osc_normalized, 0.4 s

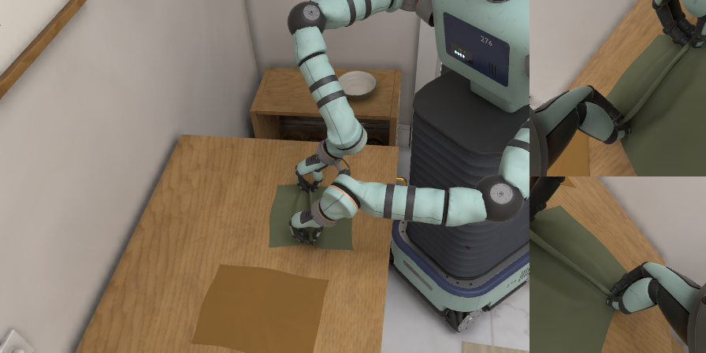R 557 -91 12, 0 1 -100, 73 -69 0, 0, tips 14 33 104, 17 47 104, 3 41 104. L 655 32 11, 0 0 -100, -72 69 0, 0, tips 13 -26 104, 15 -37 104, 4 -36 104. Camera 1005 678 1004, -27 -64 -72, -84 52 -14

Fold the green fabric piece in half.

[0.001, 0.004, 0.013, 0.000, 0.000, 0.000, 1.00, 0.000, 0.000, 0.000, 0.000, 0.000, 0.000, 0.000, 0.000, 0.000, 0.000, 0.000, 0.013, 0.000, 0.000, 0.000, 0.99, -0.003, -0.006, -0.005, -0.001, 0.009, -0.005, 0.000, 0.000, 0.000]
